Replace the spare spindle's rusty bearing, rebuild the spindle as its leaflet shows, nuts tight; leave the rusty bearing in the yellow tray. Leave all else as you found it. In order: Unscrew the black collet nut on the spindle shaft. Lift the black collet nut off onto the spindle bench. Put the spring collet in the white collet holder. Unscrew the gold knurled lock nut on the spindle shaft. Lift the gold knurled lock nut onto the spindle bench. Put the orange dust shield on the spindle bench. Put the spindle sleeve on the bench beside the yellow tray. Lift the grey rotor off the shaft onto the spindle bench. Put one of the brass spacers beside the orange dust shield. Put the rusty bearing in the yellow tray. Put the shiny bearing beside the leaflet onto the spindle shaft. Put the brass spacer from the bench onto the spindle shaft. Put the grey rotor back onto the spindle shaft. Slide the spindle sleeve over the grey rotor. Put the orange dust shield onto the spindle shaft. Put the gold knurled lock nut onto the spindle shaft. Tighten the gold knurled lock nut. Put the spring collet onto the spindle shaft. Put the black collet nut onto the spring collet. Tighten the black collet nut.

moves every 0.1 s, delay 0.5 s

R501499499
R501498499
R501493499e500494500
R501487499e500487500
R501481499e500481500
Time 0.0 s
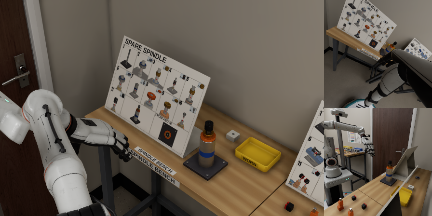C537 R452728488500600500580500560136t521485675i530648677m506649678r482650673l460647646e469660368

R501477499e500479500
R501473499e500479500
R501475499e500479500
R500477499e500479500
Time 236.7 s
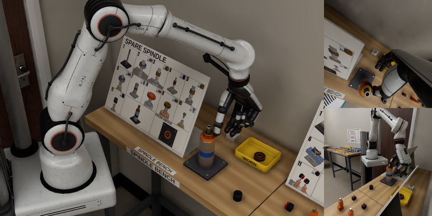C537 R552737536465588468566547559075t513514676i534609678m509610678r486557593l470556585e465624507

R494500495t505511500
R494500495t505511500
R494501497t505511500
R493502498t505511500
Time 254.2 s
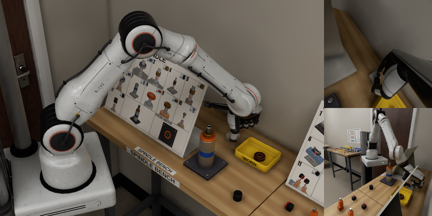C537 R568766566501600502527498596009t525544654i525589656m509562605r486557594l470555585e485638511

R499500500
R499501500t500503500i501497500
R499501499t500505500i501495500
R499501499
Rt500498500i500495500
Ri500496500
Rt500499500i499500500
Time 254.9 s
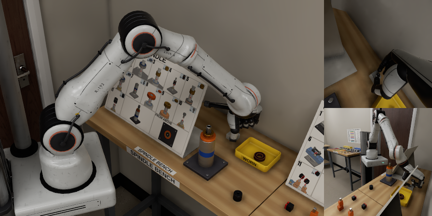C537 R568766566501600502527498596009t525545654i525588656m509562605r486557594l470555585e485638511

Rt500504499i500500499m500500498r500500497l500500498
Rt500506498i500499499m500499495r500500496l501500496
Rr500500496l501501496
Ri500497499m500500495r500500496l501501496
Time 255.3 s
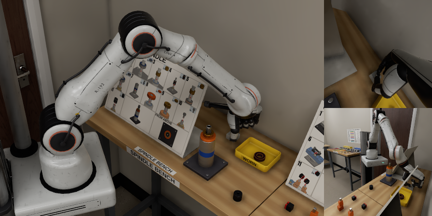C537 R568766566501600502527498596005t525546655i526583656m509562605r486557594l470555585e486638511

Rm500500495r500500496l501501496
Rr500500496
Rm500500496r500501496l500501497
R499499499m500500496r499501496l500501497
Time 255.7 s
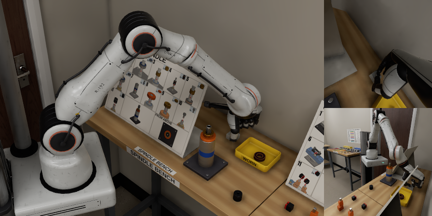C537 R568766566501600502527498596002t524548654i526583655m509561601r486557590l470556581e486638511

R499495499
R499489499m500501496r499501497l500501497
R500486500
R499484499
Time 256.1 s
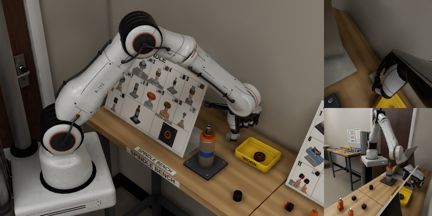C537 R568766566501600502527498596002t524548654i526583655m509561596r487557585l470557577e486638511

R499476499500502500500i501496499m500502498r500502498l500501499
R498466497500504500500
R494456493500505500500
R491451488500506500500
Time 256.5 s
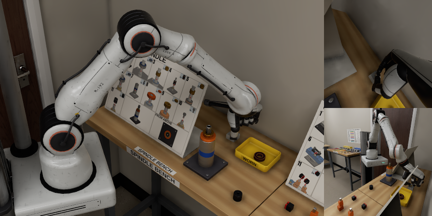C537 R567763566501600502527498596003t524548654i526583656m509562591r486558582l469558574e485637511

R486450483500507500500
R483454479500507501500t500504499r500502499
R479458474500507501500
R476463469499507501500
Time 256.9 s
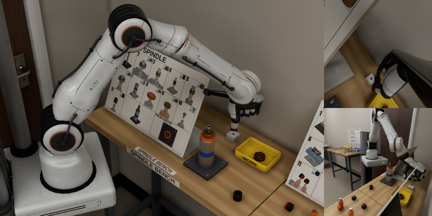C537 R567749565501600502532498595004t524548654i526583656m509564589r486560580l469560573e476630508

R472469465499507501500
R470474463499507502500
R469482462499507502500
R469490461499507501500
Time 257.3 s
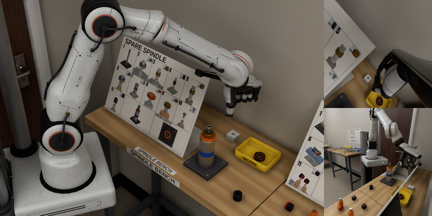C537 R561731558502600503541496591004t524548654i526583656m509564589r486561579l469560573e463623504

R474502468499505502500
R481512477499504502500
R491517488
R496515495
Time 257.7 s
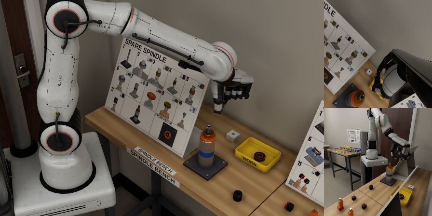C537 R549718543502600503551496586004t524548654i526583656m509564589r486561579l469560572e443617498

R499509498499500501500
hold
R500500500
hold
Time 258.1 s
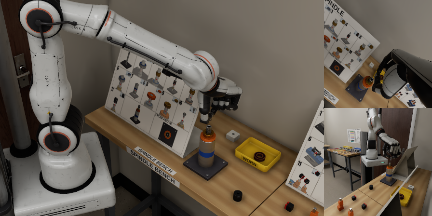C537 R540721530502600503557496582004t524548654i526583656m509564589r486561579l469560572e430616497

Rt501504499
R499500499501500499500
hold
R499500499502500499500
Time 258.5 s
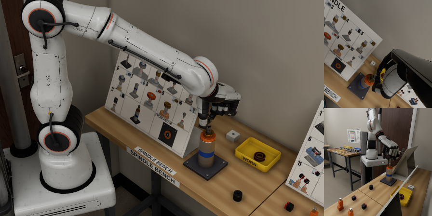C537 R540723530501600502557498582004t524548654i526583656m509564589r486562579l469560572e431616497

R500500499502500499500
R500500499502500499500
R500500500502500499500
R499501500503500499500
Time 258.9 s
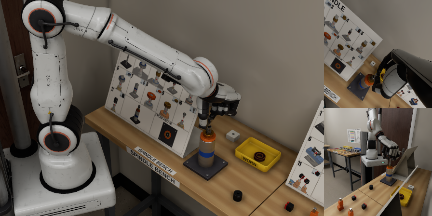C537 R540724530502600503557497582004t524548654i526583656m509564589r486562579l469560572e431616497

R499501499
R500502499
R500503499
R499504500
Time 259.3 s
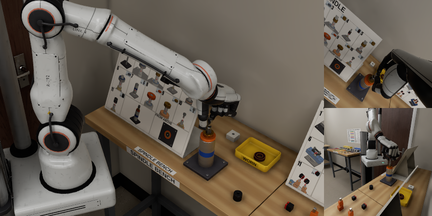C537 R540724530503600506557493582004t524548654i526583656m509564589r486561579l469560572e431616496

R499504500
R499503500
R500503499
R500504499
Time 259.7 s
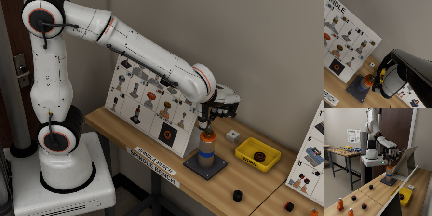C537 R540725530504600508557491582004t524548654i526583656m509564589r486562579l469560572e432616496

R499504499
R499503500
R500503500
hold
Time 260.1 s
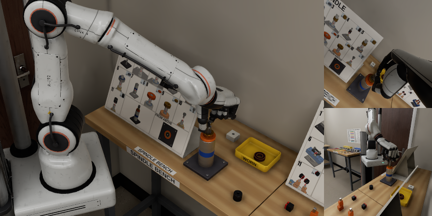C537 R540727530504600508557492582004t524548654i526583656m509564589r486562579l469560572e433616496

hold
hold
Rt501502499i500498499
Rt500500499i500499500
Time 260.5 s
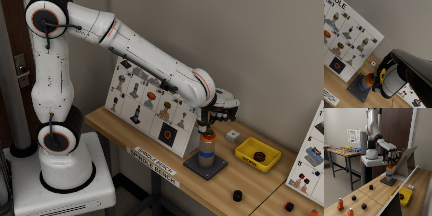C537 R540729530504600508557492582004t524548654i526583656m509564589r486562579l469560572e434616496

Rt500499500i500501500
Rt500498500i500502500
Rt500498500i500503500
Rt500497500i500503500
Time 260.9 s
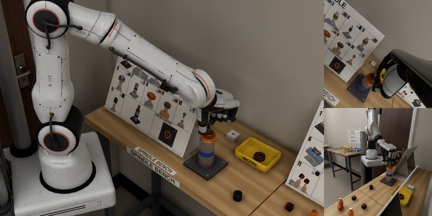C537 R540729530504600508557492582004t525548654i526583656m509564589r486562579l469560572e434616496

Rt500497500i500504500m500499503r500499502l500499502
Rt500498500i499503500m500499508l500500504
Rm500499508r500497508l500498505
Rm500500509r500498505l501497508
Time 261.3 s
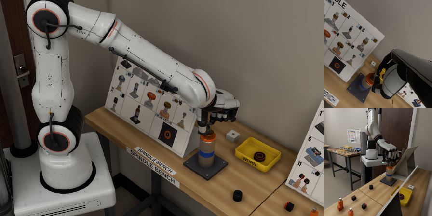C537 R540729530504600508557492582006t525546654i526584656m509564589r486562579l469560572e434616496

Rm500500508r500498509
Rm500498506r500499507l501498504
Rm499499504r500499506l501500502
Rl501500502
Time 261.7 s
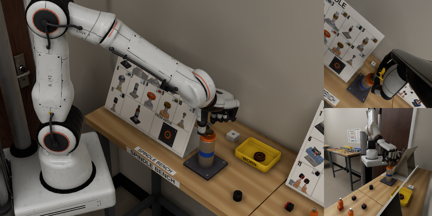C537 R540729530504600508557492582011t524543654i525589656m509563594r486560581l468559575e434616496

hold
R499494499
R497483498t500501500
R496477496
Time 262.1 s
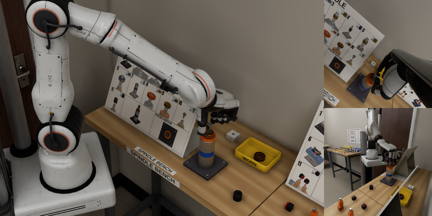C537 R540729530504600508557492582011t524543654i525589657m509561604r486557593l469555583e434616496

R495477495
R496485495
R498493497
hold
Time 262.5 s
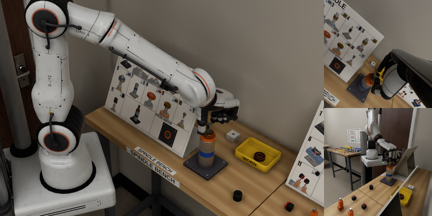C537 R540726529504600508557491582010t524543654i525589657m508561605r486557594l470556584e432616496

hold
hold
R499499500
Rt500499502i499502503m500500502
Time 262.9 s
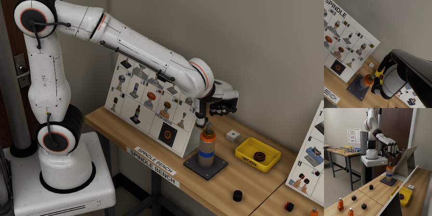C537 R538719528504600508557491582010t525544654i525589657m508561605r486557594l470556584e427616497

Rt500491511i498514514m500502514
Rt499473522i502535522m498519548
Rt500454520i507548516m499560567
Rt500455509i506538505m497578553
Rt497469498i507516498m502562521
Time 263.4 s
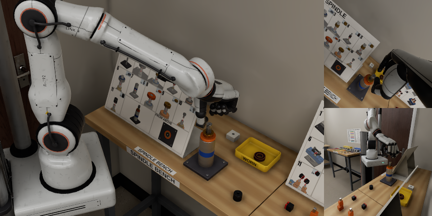C537 R538719528504600508557491582010t525544655i525590657m508561605r486557594l470556584e427616497

Rt497486497i504507498m503533502
Rm503512499
hold
R500499499t500502500i501499500m500498499
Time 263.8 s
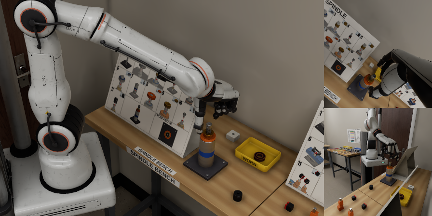C537 R538719528504600508557492582109t524498678i529642679m506617676r486557594l470556584e427616497

R503493494t500507502i501491501m500492500
R507487488t500512501i500488500m500488500
R514491477t500515501i500492499m500487500
R520500467i500492499m500488500
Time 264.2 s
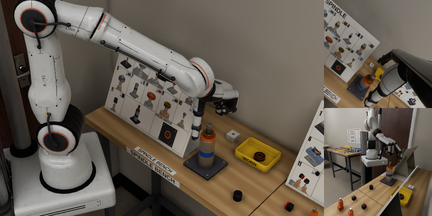C537 R538719528504600508557491582136t521484675i533648677m509649678r486557594l470556584e427616497

R523510462499500501500t500510500i500489500m500488500
R523518461t500511500i500488500m500488500
R521525463t500511500i500488500m500488500
R520531466498501500500t500510500i500488500m500488500
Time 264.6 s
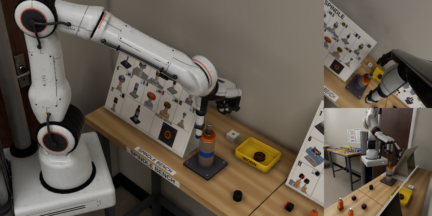C537 R541715524504600508557491582121t521495677i533636678m509638678r486557594l470556584e428616497

R517535471t500509500i500488500m500488500
R515540475498500500500t500509500i500488500m500488500
R512543480t500509500i500488500m500488500
R509546485t500510500i500488500m500489500
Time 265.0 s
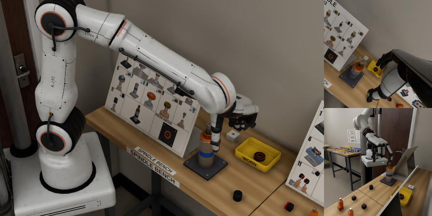C537 R552722506503600507557492582088t521511677i533621678m509621678r486557594l470556584e445617493

R505542490498501499500t500510500i500495500m500495500
R502535495t500510500i500496500m500496500
R499524499t500502499i500497499m500497499r500500499
R499515500499500499500t500501500i500499500m500499500r499500500
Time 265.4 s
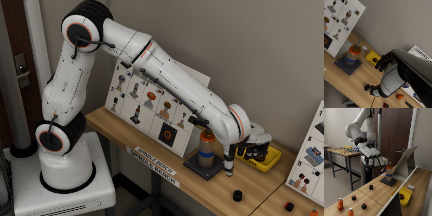C537 R559737496502600506557494582065t521521677i533607678m509607678r486557594l470556584e457621488

R499507501t500501500
Rt500506499i500499500m500499500r500500499l500500499
Rt500503500i500499500m500500501r500500501l500500501
Ri501500500m500500501
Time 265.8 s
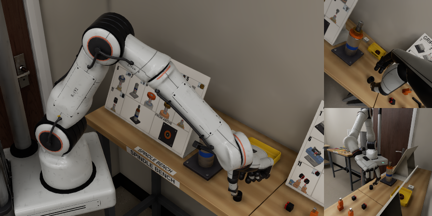C537 R561755492502600505558495581043t522533677i533597678m509597678r486557593l470556584e470627483

R499500500i500501500m500501500r500500501l501500501
R499506500
R498512500
R498515500
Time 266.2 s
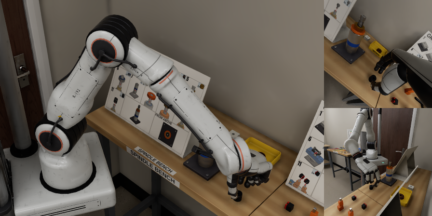C537 R561757492502600504558495582039t522536676i534596678m509597678r486557594l469556584e471628483

R498514500
R499509499
hold
hold
R499499501t500503500i500499500m500498500
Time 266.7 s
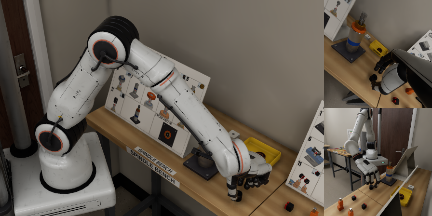C537 R561760492502600504558496582040t521535677i534597678m509598678r486557594l470556585e472628483

Rt500505500i500496500m500495500
Rt500505500m500495500
Rt500505500i500496500m500495500
Rt500504500i500496500m500495500
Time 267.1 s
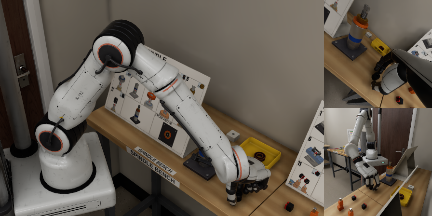C537 R561764492502600504558496582041t521535677i533597678m509598678r486557594l470556585e475630482

Rt500504500i500496500m500495500
Rt500504500i500496500m500495500
Rt500505500i500496500m500495500
Rt499505500i500496500m500495500
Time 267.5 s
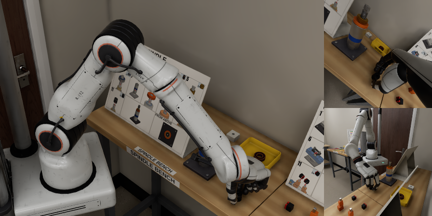C537 R561764492502600504558496582030t522541677i533593678m509592678r486557594l470556585e474630482

Rt500502499i500499500m500499499
Rt500509497i499497499m500496498r500500497l500500498
Rt501515495i499494498m500493497r500500496l501500496
Rt501518494i499492497m499492496r500500496
